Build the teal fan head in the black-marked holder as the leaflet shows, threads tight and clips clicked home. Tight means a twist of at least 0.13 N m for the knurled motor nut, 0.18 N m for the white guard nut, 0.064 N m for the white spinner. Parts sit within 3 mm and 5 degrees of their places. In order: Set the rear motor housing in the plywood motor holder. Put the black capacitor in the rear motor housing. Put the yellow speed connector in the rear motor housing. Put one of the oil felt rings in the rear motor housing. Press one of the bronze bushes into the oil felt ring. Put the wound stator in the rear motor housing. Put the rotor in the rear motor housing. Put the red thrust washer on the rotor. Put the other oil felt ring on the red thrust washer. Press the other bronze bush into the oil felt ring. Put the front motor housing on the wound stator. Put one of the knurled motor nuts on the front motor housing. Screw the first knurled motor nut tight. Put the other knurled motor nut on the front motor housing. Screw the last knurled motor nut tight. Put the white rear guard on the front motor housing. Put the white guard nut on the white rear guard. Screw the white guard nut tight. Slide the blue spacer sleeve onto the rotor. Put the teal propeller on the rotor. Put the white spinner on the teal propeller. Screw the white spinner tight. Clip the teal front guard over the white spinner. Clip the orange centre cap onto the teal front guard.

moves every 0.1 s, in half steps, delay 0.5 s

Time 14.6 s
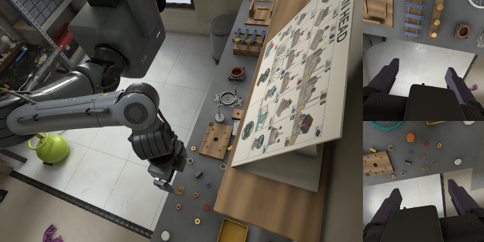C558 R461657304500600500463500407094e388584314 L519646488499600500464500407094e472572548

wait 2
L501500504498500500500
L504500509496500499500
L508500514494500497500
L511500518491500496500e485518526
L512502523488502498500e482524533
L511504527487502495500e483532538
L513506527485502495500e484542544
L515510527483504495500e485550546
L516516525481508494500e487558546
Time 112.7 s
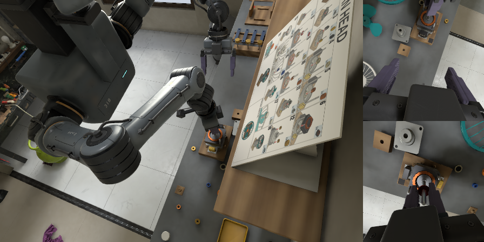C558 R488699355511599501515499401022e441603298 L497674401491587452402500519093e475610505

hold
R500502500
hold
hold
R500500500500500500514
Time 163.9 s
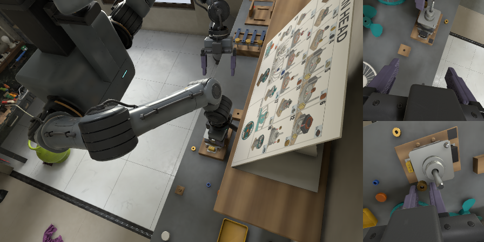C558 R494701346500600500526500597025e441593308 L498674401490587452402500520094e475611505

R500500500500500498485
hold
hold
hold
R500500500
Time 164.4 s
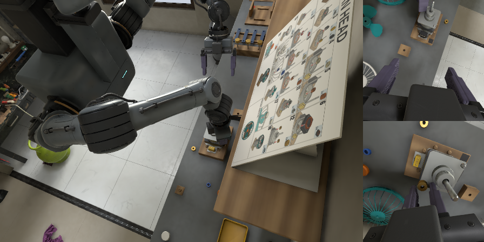C558 R495701347500600500488500599025e441592309 L498674401490587452402500520094e475611505

hold
hold
hold
R500500498500508500500
R499500496500548500500
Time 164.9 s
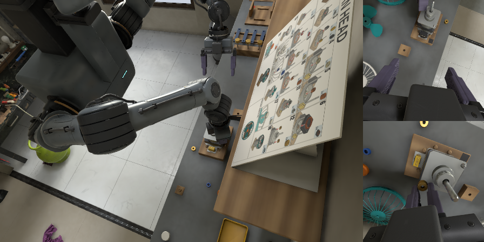C558 R495702347500600501488500599018e440592309 L498674401490587452402500520094e475611505

R499500492500590500500
R498500491500608502500
R495500493500610500500e503524474
R493500495500610500500
R492500497500610500500
R490500498502610500500e500526478
R492500501502612500500e500524480
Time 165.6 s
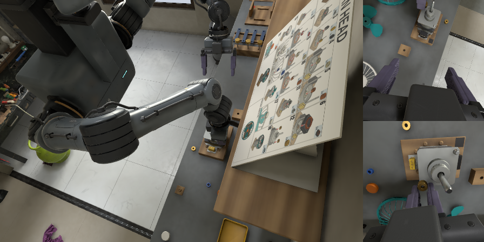C558 R494702345500600500544500590018e441597304 L498674401490587452402500520094e475611505

R492500501500612500500e501526482
R493500503500610500500e501526484
R493500505502610500500e499510494
R495500505502602500514e500500500
R497500504500564500508
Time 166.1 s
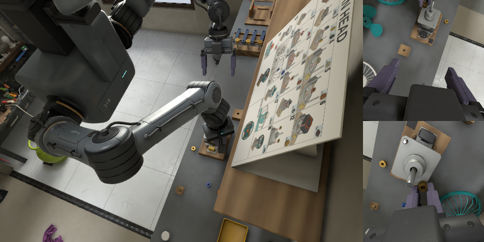C558 R492702344501600500600499504017e441604297 L497674401490587452402500520094e475611505

hold
hold
R500500502502492500500
R504500499500452500500
R507500495500410500500
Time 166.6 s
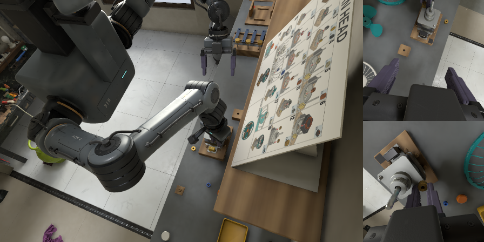C558 R490702345500600499564499424017e441607295 L498674401490587452402500520094e475611505

R509500496500392500500e497472516
R509500496500390500500e496468520
R508498499500390500500e498472522
R508498501500390500500e500476522
R510500502500388500500e499474526
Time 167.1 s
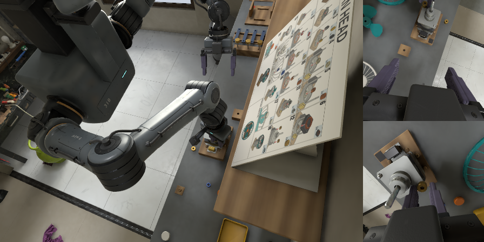C558 R491702344500600500587500450025e441605296 L498674401490587452402500520094e476611505

R509500506500388500500e499472528
R505500507500390500500e499474528
R502500509500390498500
R501500508500388500500e499488516
R501500508500398500485
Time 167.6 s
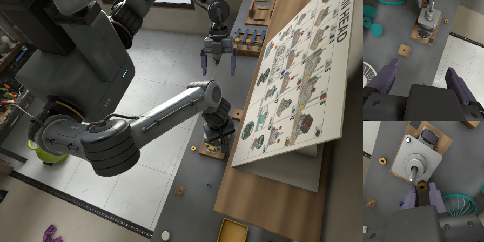C558 R493702344500600500585500553025e441598302 L498674401490587452402500520094e475611505

R503500507500438500500
R500500502500480500500
hold
hold
hold
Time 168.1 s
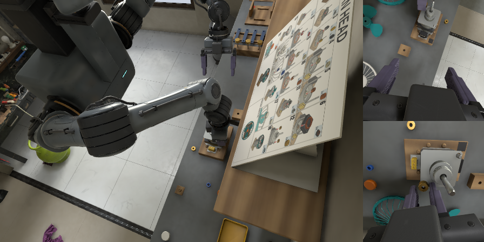C558 R494702347500600500497500600025e440592309 L498674401490587452402500520094e475611505

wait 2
R500500498500508500500
R499500496500546500500
R498500491500590500500
R498500491500608500500
R498502491500610500500e503526474
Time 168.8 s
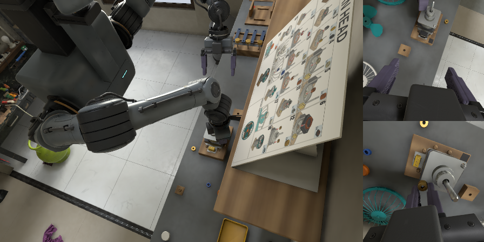C558 R494701347500600500488500599018e440592309 L498674401490587452402500520094e475611505

R495502493500610500500e500522476
R495500495500610500500
R494500497500610500500
R494502499500612500500e502526480
R494502501500612500500
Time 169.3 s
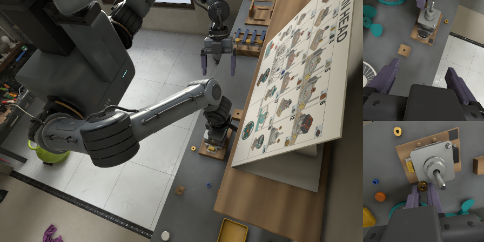C558 R494702345500600500562500578017e441598303 L498674401490587452402500520094e475611505

R493502503500610500500
R493502505500610500500e502524488
R495502505500604500514e500500500
R497502504500564500508
hold
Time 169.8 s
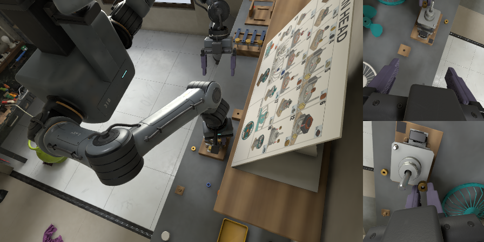C558 R491702344500600500599500483017e441605297 L497674401490587452402500520094e476611505

hold
hold
hold
R502500500500492500500
R504498499500452500500
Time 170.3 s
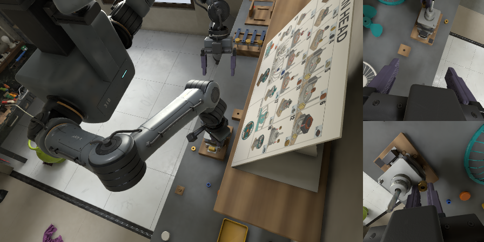C558 R490702345500600499563499423017e441607295 L498674401490587452402500520094e476611505

R505498495500410500500e496474511
R507500495500394500500
R509500498500390500500
R508500501500388500500e496470520
R508500501500388500500e498470524
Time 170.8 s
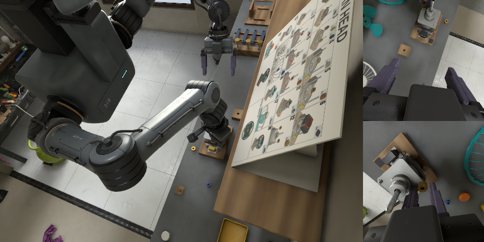C558 R490702345500600499575499434025e441606296 L498674401490587452402500520094e476611505

R509500504500390500500e499472526
R509500506502390500500e499474528
R507500507500388500500e497474528
R503498507500390500500e498478524
R501498508500390500500e499488514
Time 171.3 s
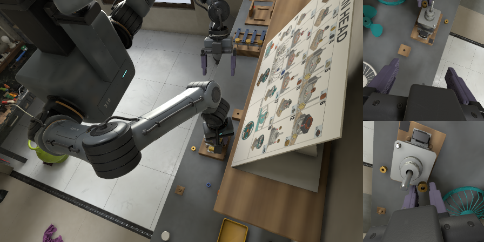C558 R493702344500600500594500534025e441599301 L498674401490587452402500520094e475611505

R502500509500398498500e501496508
R501500506500436500500e501500504
hold
hold
hold
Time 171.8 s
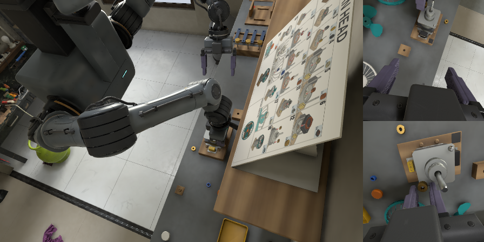C558 R494702346500600500516500599025e441593308 L498674401490587452402500520094e475611505

R500500500500500500485
hold
hold
hold
hold
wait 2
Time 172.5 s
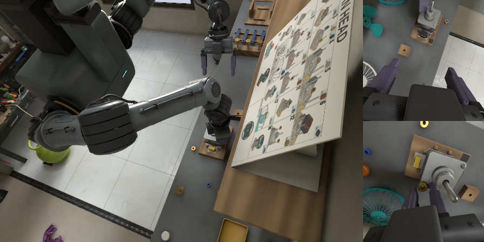C558 R494702347500600500488500599025e441593309 L498674401490587452402500520094e475611505

hold
R500500498500526500500
R501500494500572500500
R499500492500602500500e501524472
R498500491500610500500e501524472
R495500493500610500500e501524474
R495500495500610500500
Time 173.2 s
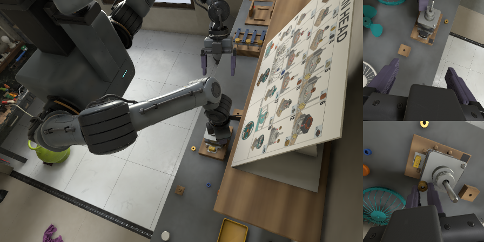C558 R494702347500600500496500600018e441593308 L498674401490587452402500520094e475611505

R492500497500610500500
R492500499500610500500
R490500500500610500500e499522482
R489500502500612500500e499520484
R491500504502612500500e501522486
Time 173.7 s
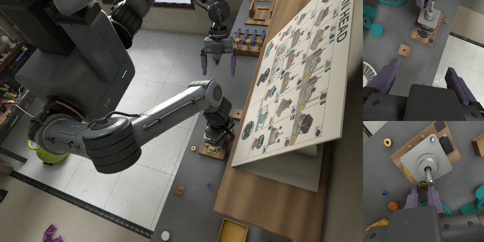C558 R493702344500600500584500555018e441601301 L498674401490587452402500520094e475611505

R491500506502610500500e499506494
R493500505500584502515e500498500
R496500501500540502508
hold
hold
